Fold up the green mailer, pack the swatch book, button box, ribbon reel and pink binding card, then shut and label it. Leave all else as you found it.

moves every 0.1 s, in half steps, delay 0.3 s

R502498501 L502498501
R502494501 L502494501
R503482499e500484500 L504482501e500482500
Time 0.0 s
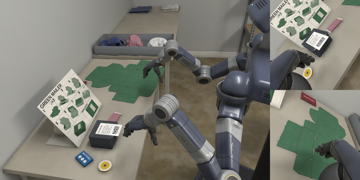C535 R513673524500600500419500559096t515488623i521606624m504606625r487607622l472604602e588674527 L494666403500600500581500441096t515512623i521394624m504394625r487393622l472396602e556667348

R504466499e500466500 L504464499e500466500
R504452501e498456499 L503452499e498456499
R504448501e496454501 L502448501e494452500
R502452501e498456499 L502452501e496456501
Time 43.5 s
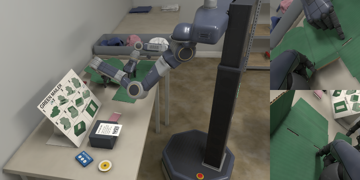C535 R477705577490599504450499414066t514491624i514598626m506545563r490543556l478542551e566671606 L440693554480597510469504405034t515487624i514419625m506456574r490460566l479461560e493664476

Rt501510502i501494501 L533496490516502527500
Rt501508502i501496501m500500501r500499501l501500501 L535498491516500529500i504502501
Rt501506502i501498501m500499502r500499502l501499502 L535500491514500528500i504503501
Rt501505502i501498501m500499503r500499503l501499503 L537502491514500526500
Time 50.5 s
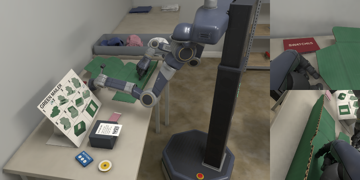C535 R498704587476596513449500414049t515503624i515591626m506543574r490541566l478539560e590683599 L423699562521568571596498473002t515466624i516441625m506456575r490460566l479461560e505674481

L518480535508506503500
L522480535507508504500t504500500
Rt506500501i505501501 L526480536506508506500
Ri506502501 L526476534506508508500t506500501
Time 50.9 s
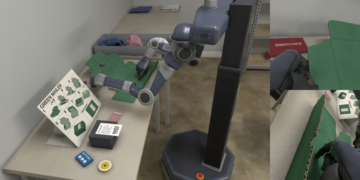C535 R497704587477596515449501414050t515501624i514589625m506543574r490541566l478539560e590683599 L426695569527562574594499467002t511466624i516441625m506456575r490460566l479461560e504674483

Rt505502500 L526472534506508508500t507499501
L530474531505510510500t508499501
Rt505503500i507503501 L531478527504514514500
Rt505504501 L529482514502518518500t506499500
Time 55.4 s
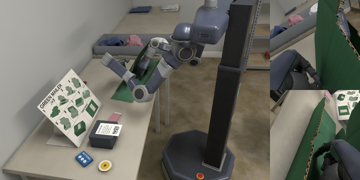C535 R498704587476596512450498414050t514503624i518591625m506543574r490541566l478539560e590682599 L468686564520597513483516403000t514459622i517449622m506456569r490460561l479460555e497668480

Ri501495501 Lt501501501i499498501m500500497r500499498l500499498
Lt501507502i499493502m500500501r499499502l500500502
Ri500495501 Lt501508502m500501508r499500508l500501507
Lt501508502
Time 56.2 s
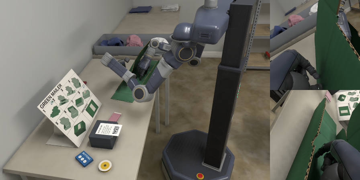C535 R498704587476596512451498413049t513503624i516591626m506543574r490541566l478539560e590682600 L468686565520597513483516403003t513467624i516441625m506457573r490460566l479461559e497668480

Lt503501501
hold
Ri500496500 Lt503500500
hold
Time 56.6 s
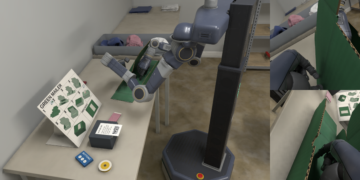C535 R499704587476596512451499413049t512503625i515590626m506543574r490541566l478539560e590682600 L468686565520597513483516403004t514468625i516441625m506457574r490460566l479461560e497668480

Rt507510500
Lt504500500
Lt504499500
R496540505
Rt507511501
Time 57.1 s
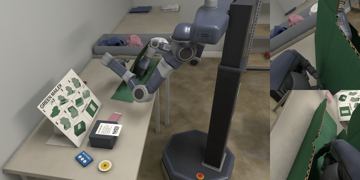C535 R499704587476596512451499413050t512502624i515590625m506543574r490541566l478539560e590682600 L468686564520597513483516403004t514468625i516441625m506457574r490460566l479461560e497668480

Lt504498500
hold
Rt507512501
Lt503498500
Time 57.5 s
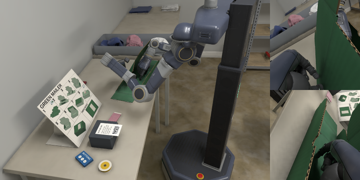C535 R499704587476596512451499413050t512502624i515591625m506543574r490541566l478539560e590682600 L468686564520597513483516403004t515467625i516441625m506457574r490460566l479461560e497668480

hold
Lt503497499
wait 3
Rt507513501
hold
hold
Ri501496502 Lt503497499
hold
hold
Lt503497500
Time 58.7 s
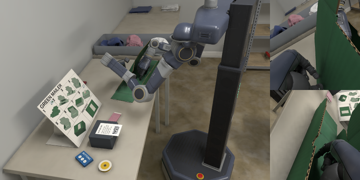C535 R499704587476596512451499413049t512503624i515591626m506543574r490541566l478539560e590682600 L468686564520597513483516403003t515466624i516441625m506457574r490460566l479461560e497668480

Ri500496500
hold
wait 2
Ri500495500
hold
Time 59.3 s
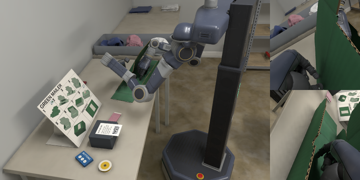C535 R499704587476596512451499413049t512503624i515591626m506543574r490541566l478539560e590682600 L468686564520597513483516403002t515466625i516441625m506457574r490460566l479461560e497668480

hold
hold
L481500506509494486500
Ri501495501 L463498511517488474500
L454500510520486473500t501499499
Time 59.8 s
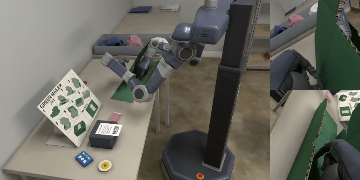C535 R499704587477596513451499413049t512503624i515591625m506543574r490541566l478539560e590682600 L468686564520597513483516403002t515465625i516441625m506457574r490460566l479461560e497668480

Ri501494501 L455504508517484474500
L457508502514476477500t500501500
L460508495512470483500
L461506489510468484500t499502501
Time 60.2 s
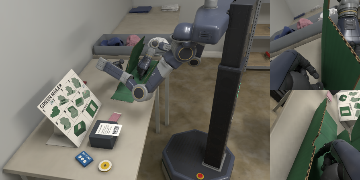C535 R499704587477596513451499413049t512503624i515591625m506543574r490541566l478539560e590682600 L461685566535590526496530405000t517463624i516441625m506457574r490460566l479461560e496667482

L463504485508468484500t499503501
L462502481508468484500t499503501
Ri500494502 L460500476508468484500t499502500
L456502473506468483500
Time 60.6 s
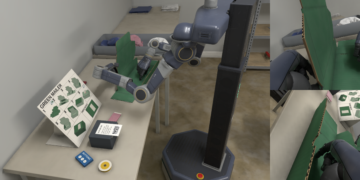C535 R499704587477596513451499413049t512503624i515591625m506543574r490541566l478539560e590682600 L452685565539581544525537410001t516464624i516441625m506457574r490460566l479461560e500670481

L453504470506468483500t499500500
Ri501494501 L455506466506468481500e514508484
L457506464504470480500
Ri501494500 L474506478502482488500
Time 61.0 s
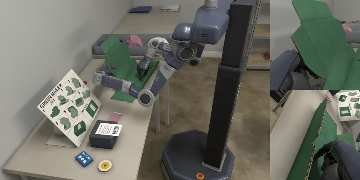C535 R499704587476596512451499413049t512503624i515591626m506543574r490541566l478539560e590682600 L445685560537574556547537420003t515466624i516440625m506457574r490460566l479461560e504673478

hold
hold
Rt508513500 L497502503
hold
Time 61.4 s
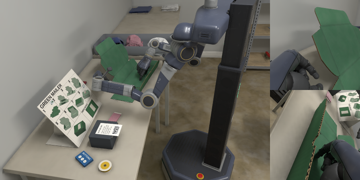C535 R499704587476596512451499413049t512503624i515591626m506543574r490541566l478539560e590682600 L438685554534568565564533431003t515466625i516440625m506457574r490460566l479461560e506674476

hold
L495504503
hold
Ri501493501
hold
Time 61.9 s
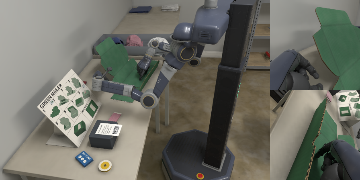C535 R499704587476596512451499413049t512503624i515591625m506543574r490541566l478539560e590682600 L438685554534568565564533431003t515466625i516440625m506457574r490460566l479461560e505674476

hold
Rt507514501 L492502491486494504500t500508500i499492500
L489500482474486508500t500517500i499483500
L490500480472484509500t500519500i499481500
L498502482472482508500
L511504485476478502500
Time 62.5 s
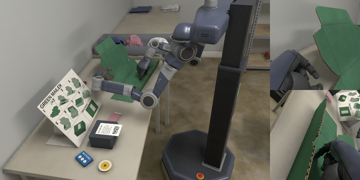C535 R499704587476596512451499413049t512503624i515591625m506543574r490541566l478539560e590682600 L437685552530573561566530431009t515471625i515436625m506457574r490460566l479461560e506674475

Rt507514501 L526506486482472498500
L538510487485470495500
L544514487487470494500
Ri500492501 L539524490490472492500
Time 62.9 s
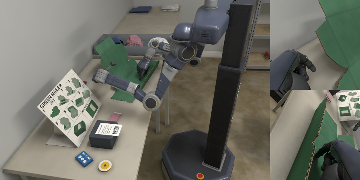C535 R499704587476596512451499413049t512503624i515591625m506543574r490541566l478539560e590682600 L438685547519585549576520438033t515487625i515420625m506457574r490460566l479461560e512677473

L528536497494478494500
L513554504495488496500
L501562515
L504544531
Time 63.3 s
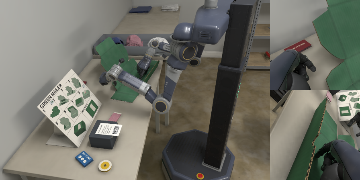C535 R499704587476596512451499413049t512503624i515591625m506543574r490541566l478539560e590682600 L447689544512588546588512455034t515487625i515420625m506457574r490460566l479461560e526683475

L510520539500500500500
L508508528
hold
L497502503
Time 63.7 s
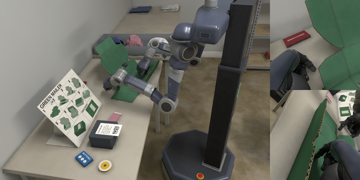C535 R499704587476596512451499413049t512503624i515591625m506543574r490541566l478539560e590682600 L450699548511589545590510458034t515487625i515420625m506457574r490460566l479461560e530685478

hold
Ri502492500
hold
Le504502512
Ri501491501 Le509504522
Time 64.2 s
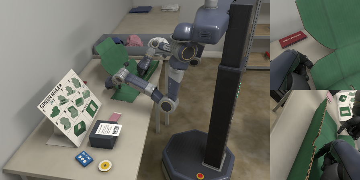C535 R499704587476596512451499413049t512503624i515591625m506543574r490541566l478539560e590682600 L451699551511589545590511458034t515487625i515420625m506457574r490460566l479461560e530685478

Le509504522
Ri501491502 Le508504520
Le508502520
Rt507515501 L504498499
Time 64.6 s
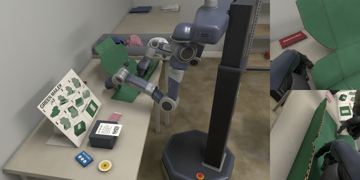C535 R498704587477596513451500413049t512503624i515591625m506543574r490541566l478539560e590682600 L451699551511589545590511458034t515487625i515420625m506457574r490460566l479461560e531685481

L525488494497500501500
L540480493496502505500
L546478503493508508500
L545482515487512513500
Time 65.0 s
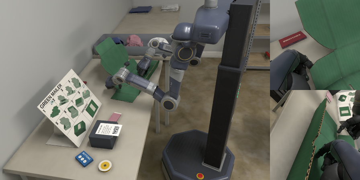C535 R499704587476596512451499413049t512503624i515591626m506543574r490541566l478539560e590682600 L454697550510589544590511458034t515487625i515420625m506457574r490460566l479461560e535686484

L545486528480514516500
L543492536477514518500i501501500
L534496543479514518500
L527502551482514517500
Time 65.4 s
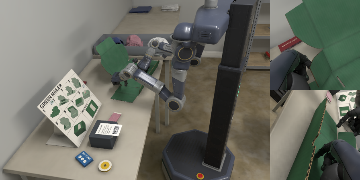C535 R499704587476596512451499413049t512503624i515591626m506543574r490541566l478539560e590682600 L466692553502594533584516448034t515487625i514419625m506457574r490460566l479461560e541687484

L516508558484512516500
L506516559484508516500
Rt508514500 L494520555485504514500
L488518547490500511500
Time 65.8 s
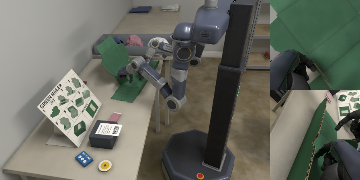C535 R499704587476596512451499413049t512503624i515591626m506543574r490541566l478539560e590682600 L471693563492598520577519439034t515487625i515420625m506457574r490460566l479461560e538687485

L489512526496500505500
Li500499500
hold
Ri501490500 L498500493501500496500
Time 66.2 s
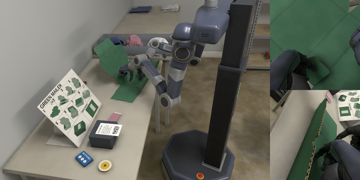C535 R499704587476596512451499413049t512503624i515591626m506543574r490541566l478539560e590682600 L470695571485598513575520437033t515487625i515421625m506457574r490460566l479461560e532686487

L499494472507498492500i500498500
L498490455510498489500
L498488449511498487500
Ri501490501 L496478450510498489500
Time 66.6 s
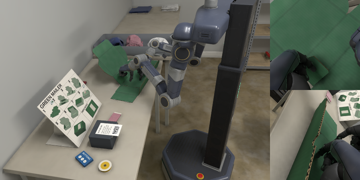C535 R498704587476596513451499413049t512503624i515591625m506543574r490541566l478539560e590682600 L470694566489598517576520438034t515487625i515420625m506457574r490460566l479461560e534686486

L490454448506498494500i500501500
L494444447502498501500
Rt508515501 L512454453502494507500
Ri501490502 L535474459504492514500
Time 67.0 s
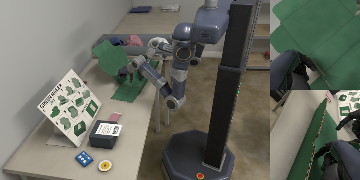C535 R498704587476596513451499413049t512503624i515591625m506543574r490541566l478539560e590682600 L470686554494597524578519441034t515487625i515419625m506457574r490460566l479461560e539687484

L557488462508490522500
L567494464509486524500e671474473
L569500464507486523500e671448450
L560504467506488521500e644430435
